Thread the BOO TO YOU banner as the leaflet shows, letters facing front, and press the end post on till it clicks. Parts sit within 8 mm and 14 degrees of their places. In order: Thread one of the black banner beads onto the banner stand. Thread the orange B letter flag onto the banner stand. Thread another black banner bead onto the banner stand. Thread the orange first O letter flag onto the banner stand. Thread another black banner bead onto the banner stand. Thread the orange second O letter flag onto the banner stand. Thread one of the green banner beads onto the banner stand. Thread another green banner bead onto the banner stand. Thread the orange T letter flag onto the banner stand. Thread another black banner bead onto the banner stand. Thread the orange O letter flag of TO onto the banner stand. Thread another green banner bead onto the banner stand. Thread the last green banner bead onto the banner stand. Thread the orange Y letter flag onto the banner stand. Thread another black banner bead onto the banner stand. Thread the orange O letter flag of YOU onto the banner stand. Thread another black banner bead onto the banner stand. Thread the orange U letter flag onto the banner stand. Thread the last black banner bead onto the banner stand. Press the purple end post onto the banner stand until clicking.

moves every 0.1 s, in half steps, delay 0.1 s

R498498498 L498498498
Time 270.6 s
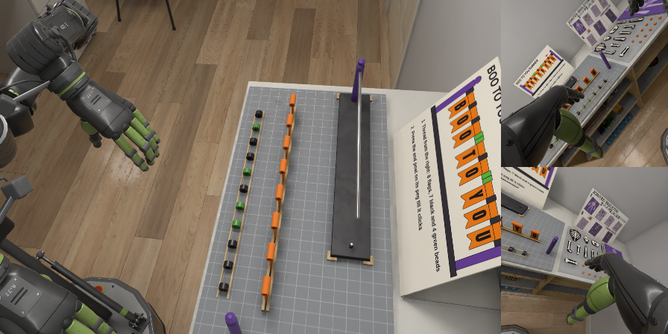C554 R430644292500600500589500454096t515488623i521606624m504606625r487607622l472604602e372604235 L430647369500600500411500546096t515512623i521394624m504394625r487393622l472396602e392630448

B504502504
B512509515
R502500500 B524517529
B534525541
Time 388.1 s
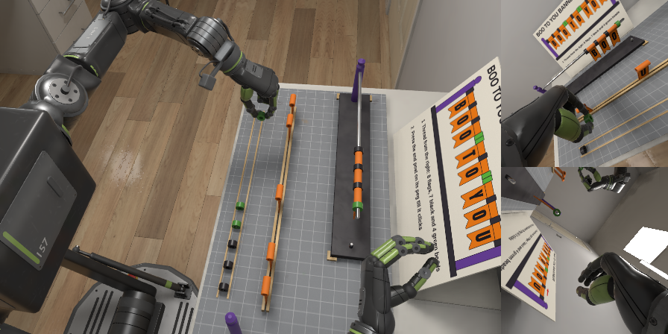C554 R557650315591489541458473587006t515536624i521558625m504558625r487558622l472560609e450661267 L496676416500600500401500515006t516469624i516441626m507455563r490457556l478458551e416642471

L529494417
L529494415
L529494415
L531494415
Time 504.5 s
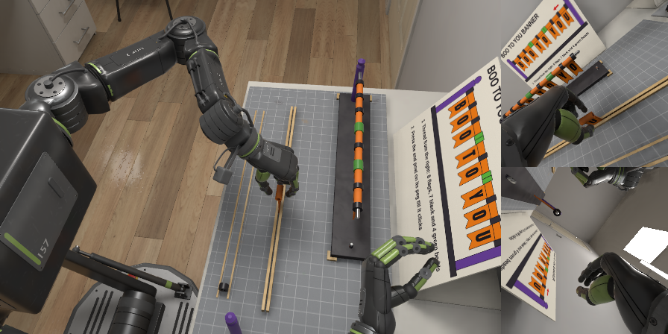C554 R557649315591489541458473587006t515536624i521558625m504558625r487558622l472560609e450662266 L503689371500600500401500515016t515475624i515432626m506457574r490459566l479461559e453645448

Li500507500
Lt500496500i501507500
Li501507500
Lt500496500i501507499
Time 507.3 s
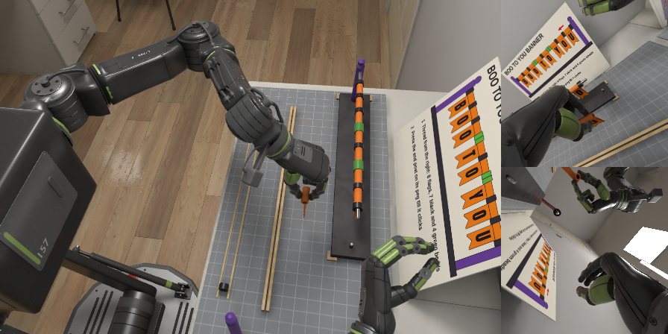C554 R557650315591489541458473587006t515536624i521558625m504558625r487558622l472560609e450662266 L518675359499600500401499515003t515467624i516443625m506455563r490458556l478458551e464640433

Re502498502 L541500427e531494423
L544500444
L547498462
L547496480
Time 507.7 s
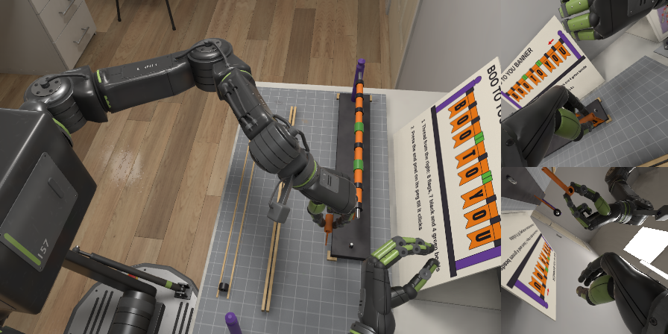C554 R557650315591489541458473587006t515536624i521558625m504558625r487558622l472560609e450662266 L528676343499600500401499515003t515467624i516443625m506455563r490458556l478458551e471639417

L540496494
L532496501
L524498507
L512498508
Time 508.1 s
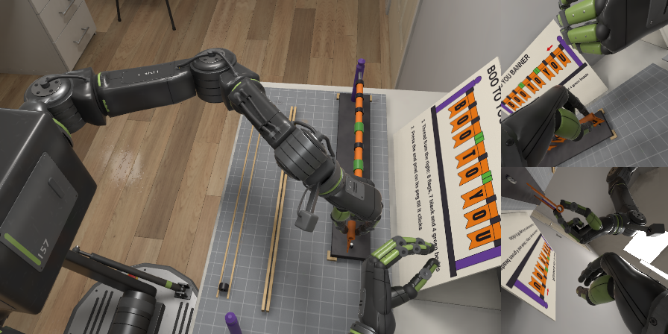C554 R557649315591488541458473587006t515536624i521558625m504558625r487558622l472560609e450662266 L537675341500600500401500515003t515467624i516443625m506455563r490458556l478458551e472638409

L502498506
hold
L498498502
hold
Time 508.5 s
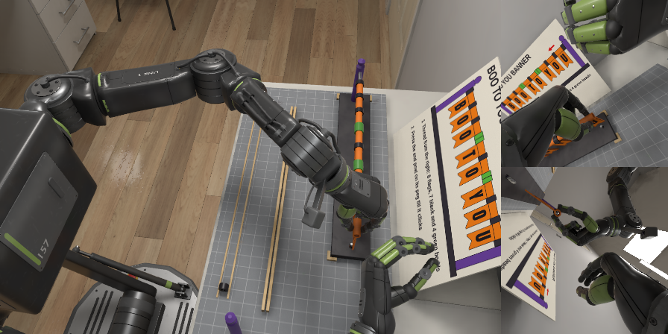C554 R557649315591488541458473587006t515536624i521558625m504558625r487558622l472560609e450662266 L539675342500600500401500515003t515467624i516443625m506455563r490458556l478458551e472639409

L498498500
hold
L498498500
hold
L500498504
L500496506
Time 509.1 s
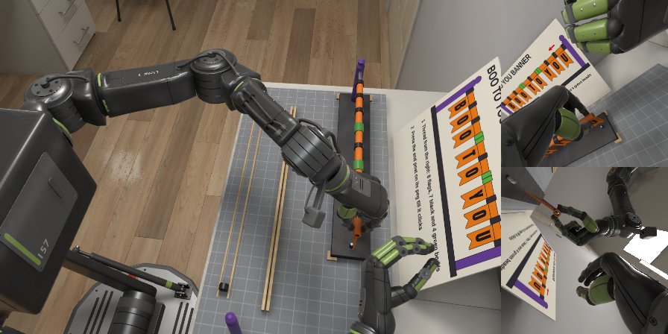C554 R557649315591488541458473587006t515536624i521558625m504558625r487558622l472560609e450662266 L540675342500600500401500515003t515467624i516443625m506455563r490458556l478458551e472639410

L498496508
L498496508
L498498506
L498498506
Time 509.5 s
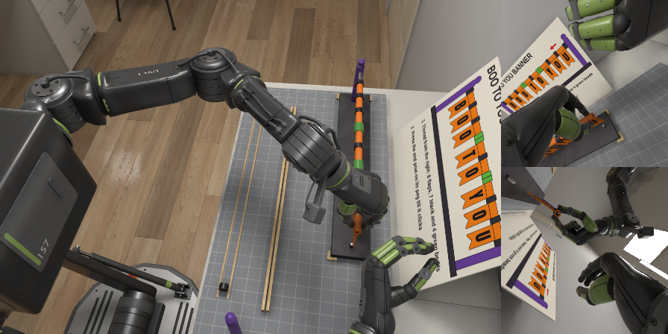C554 R557649315591488541458473587006t515536624i521558625m504558625r487558622l472560609e450662266 L540675344500600500401500515003t515467624i516443625m506455563r490458556l478458551e472639411

L500498510
L499498516
L499498520
L501498522
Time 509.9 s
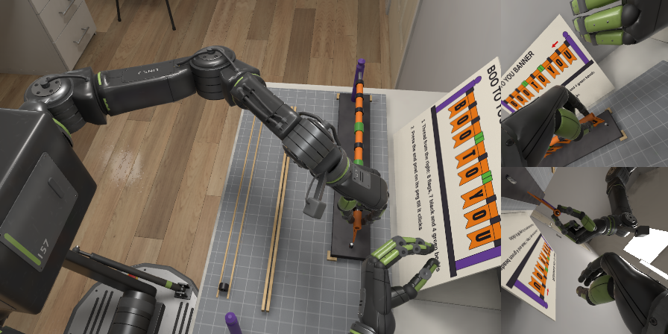C554 R557649315591488541458473587006t515536624i521558625m504558625r487558622l472560609e450662266 L540675346500600500401500515003t515467624i516443625m506455563r490458556l478458551e472639413

L501498524
L501498526i501509497
L499498520e498494512
L499498514
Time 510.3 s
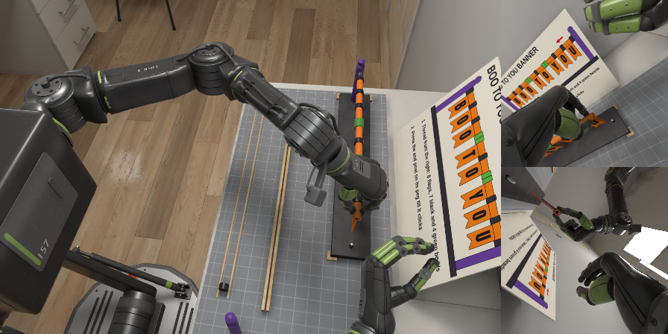C554 R557649315591488541458473587006t515536624i521558625m504558625r487558622l472560609e450662266 L541675352500600500401500515000t516465624i517447625m507455563r490458556l478458551e471640416

L500498508t501491497i502510496
L498500506
L498498504t500491497r500499500
Li501509497
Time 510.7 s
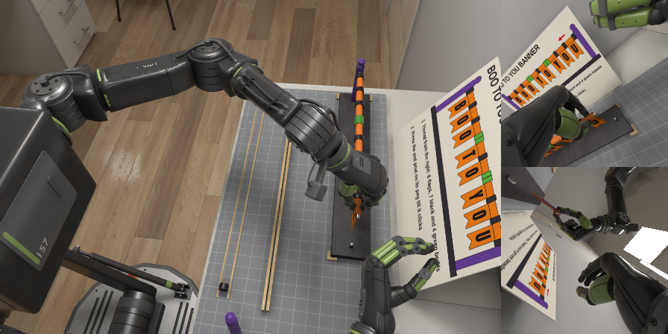C554 R557650315591489541458473587006t515536624i521558625m504558625r487558622l472560609e450661266 L541676354500600500401500515000t516465623i517447625m506455563r490457556l478458551e470639418

L498496502
hold
hold
hold
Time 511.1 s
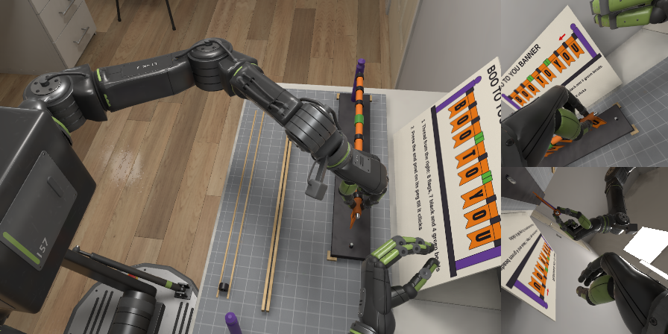C554 R557649315591488541458473587006t515536624i521558625m504558625r487558622l472560609e450661266 L542675354500600500401500515000t515464623i516447625m506455563r490457556l478458551e470639418

hold
Lt501493498i501508497
Lt500498499i500503499
Lt500501500i500499500
Lt500503500i500497500
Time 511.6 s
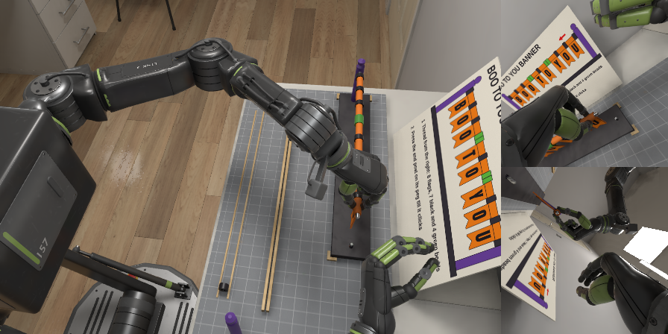C554 R557649315591488541458473587006t515536624i521558625m504558625r487558622l472560609e450661266 L542675354500600500401500515000t515465623i516447625m506455563r490457556l479458551e470639418

Lt500505500i499495500
Lt500513501i498484500m500501505r500502504l500502504
Lt500509501i499486500m500501503r500503506
Lt500504501i499491500m500501507r500503507l500501505
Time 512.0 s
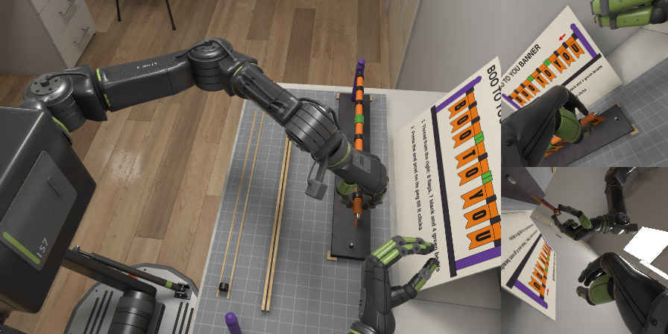C554 R557649315591488541458473587006t515536624i521558625m504558625r487558622l472560609e450661266 L541675354500600500401500515014t515474624i515436625m506456566r490458558l479460553e470639418

Li500498500m500500504r500501505l500501505
Lr500500504
Lm500500502
L498492500m500500502l500500501
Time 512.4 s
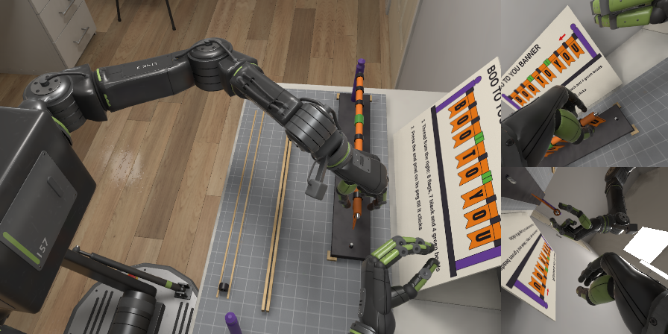C554 R557649315591488541458473587006t515536624i521558625m504558625r487558622l472560609e450661266 L542675354500600500401500515017t515476625i515430625m506456570r490460565l479461559e470639418

L498486500m500500502
L498474498m500500502
L496466498m500500502
L486462495
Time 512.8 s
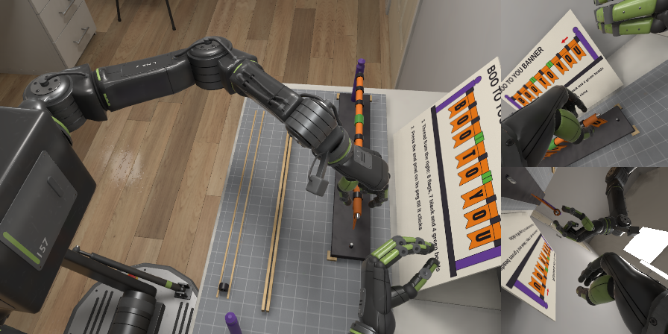C554 R557649315591488541458473587006t515536624i521558625m504558625r487558622l472560609e450661266 L542672354500600500401500515017t515476625i515430625m506457573r490460566l479461559e470637418

L474464489
L457478480
L437496474
L423504469
